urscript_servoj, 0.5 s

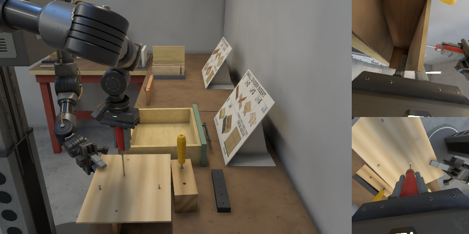R joints 83 31 -113 123 -70 -19 107, 382 -208 1007, 0 0 -100, -96 29 0, 27. L joints 0 -1 -79 63 35 22 -76, 301 -171 888, 68 -73 0, 0 0 100, 22. Torso joints 939. Base. Camera 560 -994 1469, -2 91 -42, 100 2 0
servoj([1.4476, 0.5347, -1.9707, 2.1472, -1.2259, -0.3380, 1.8705]) # right
rq_move(193) # right
servoj([-0.0081, -0.0232, -1.3863, 1.0926, 0.6139, 0.3881, -1.3233]) # left
rq_move(204) # left
set_torso([0.939])
set_base([0.000, 0.000, 0.0000])

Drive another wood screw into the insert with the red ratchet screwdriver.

servoj([1.4637, 0.5230, -2.0221, 2.1368, -1.1781, -0.3408, 1.2535]) # right
rq_move(255) # right
servoj([-0.0062, -0.0272, -1.3851, 1.0865, 0.6127, 0.3886, -1.3220]) # left
set_base([0.000, 0.000, 0.0001])
